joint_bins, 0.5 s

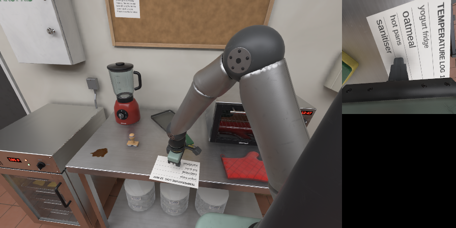R joints -55 25 -8 126 -14 25 -15, 346 294 14, 17 -5 -98, -95 25 -18, 0. Torso joints 551. Base. Camera -162 269 579, 86 10 -51, 12 -99 1

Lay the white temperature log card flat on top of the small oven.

112 133 129 119 129 136 144 0 128 128 128 128
